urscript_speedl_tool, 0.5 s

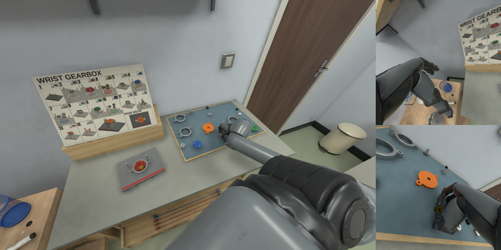R 206 591 492, 1 100 4, -9 -4 100, 7, tips 17 29 107, 25 60 109, 6 43 75, -13 40 66. L -438 169 120, 0 100 0, 88 0 -47, 96, tips 17 13 122, 29 -106 123, 6 -107 125, -18 -107 121. Base. Head -38 45. Camera 601, 0 71 71, 100 0 0

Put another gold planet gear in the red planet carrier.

speedl(in_tool([0.002, 0.001, -0.023, 0.00, 0.02, -0.03]), a=5) # right
rq_move(255) # right
set_thumb([0.000, 0.013, -0.004]) # right
set_index([-0.002, -0.013, -0.006]) # right
set_middle([0.000, 0.000, -0.007]) # right
set_ring([0.000, 0.000, -0.007]) # right
speedl(in_tool([0.000, 0.000, 0.000, 0.00, 0.00, 0.00]), a=5) # left
rq_move(0) # left
set_thumb([0.000, 0.000, 0.000]) # left
set_index([0.000, 0.000, 0.000]) # left
set_middle([0.000, 0.000, 0.000]) # left
set_ring([0.000, 0.000, 0.000]) # left
set_base([0.000, 0.000, 0.000])
set_head([0.00, 0.00])
